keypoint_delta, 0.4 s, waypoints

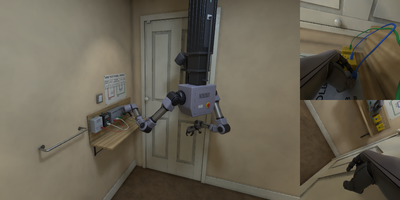R 464 855 1734, -2 90 43, -98 -11 17, 15, tips 14 25 124, 22 67 126, 5 43 74, -11 40 66, -27 38 59. L -292 576 1710, -58 68 45, -39 26 -88, 6, tips 14 -31 123, 22 -59 126, 5 -45 62, -12 -43 56, -28 -40 50. Base. Camera 1532, 0 24 97, 100 0 0

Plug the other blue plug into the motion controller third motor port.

R500500500495499501504500500t500500500i500501500m500500500r500500500l500500500 L505488498498501494503497507t500506500i501492500m500501503r500501503l500500502 B500500500
